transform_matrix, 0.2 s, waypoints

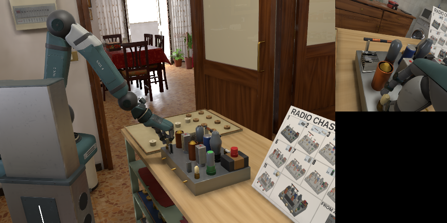R 183 -389 909, 33 -6 -94, -19 -98 -1, 0, tips 7 35 124, 25 53 126, 7 44 69. Base. Camera -944 -661 1422, 92 21 -32, 20 -98 -8
matrix: 0.923 -0.191 0.333 0.183 -0.182 -0.982 -0.059 -0.389 0.338 -0.006 -0.941 0.909; gripper: 0.000; thumb: 0.007 0.035 0.124; index: 0.025 0.053 0.126; middle: 0.007 0.044 0.069
base: 0.000 0.000 0.000

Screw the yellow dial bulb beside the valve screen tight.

matrix: 0.926 -0.185 0.328 0.183 -0.177 -0.983 -0.055 -0.389 0.333 -0.007 -0.943 0.908; thumb: 0.015 0.042 0.122; index: 0.021 0.046 0.122; middle: 0.007 0.044 0.068
